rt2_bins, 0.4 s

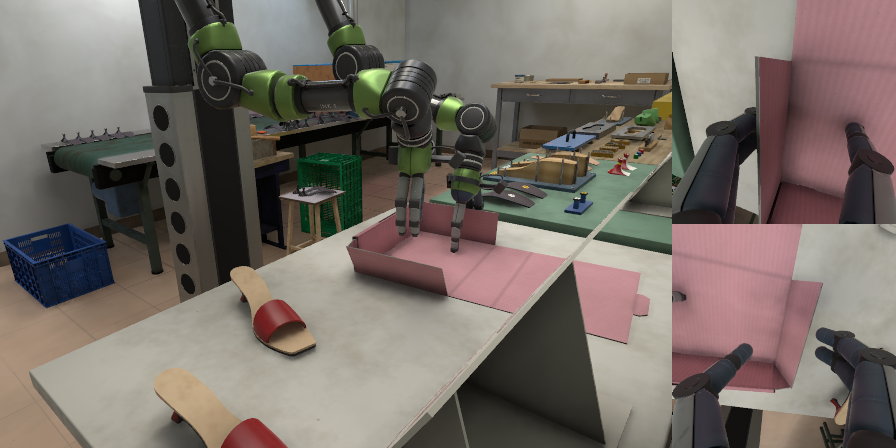R 570 -102 930, 2 -7 -100, 28 -96 7, 69, tips 0 -44 145, 12 43 146, -12 42 146. L 580 157 833, 1 24 -97, -1 -97 -24, 75, tips 0 79 144, 12 -13 147, -12 -13 146. Base. Camera 924 -817 1213, -56 76 -34, 81 58 -4

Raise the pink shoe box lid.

0 143 114 105 137 131 88 114 128 128 128 128 128 128 128 128 128 128 128 128 128 128 128 111 128 128 128 128 128 128 128 128 128 128 128 128
